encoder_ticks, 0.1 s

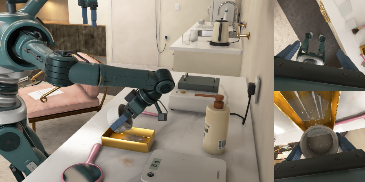R joints 58 86 -68 75 -64 115 -143, 275 -512 988, -48 49 -73, -71 -71 -1, 89. L joints 136 11 -97 89 -46 94 -104, 352 -16 1255, 0 0 -100, 0 -100 0, 110. Torso joints 435. Camera -92 -1333 1410, 44 84 -33, 89 -46 0
2704,3023,1275,2902,1317,3359,424,89,3591,2178,945,3057,1530,3118,867,110,435

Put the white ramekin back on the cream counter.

2776,3016,1189,2889,1325,3359,417,79,3589,2180,944,3065,1528,3113,870,110,438
